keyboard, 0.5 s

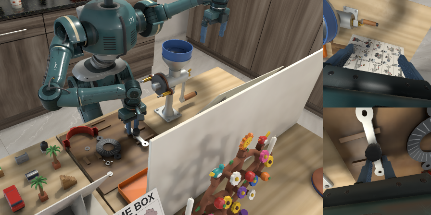R -65 863 931, 0 100 0, -77 0 -63, 25. L 259 533 1193, 0 100 0, 77 0 64, 110. Base. Camera 1682, 4 62 78, 100 -7 0

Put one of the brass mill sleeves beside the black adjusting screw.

R> a5 r74 w12 i4 q13 l14
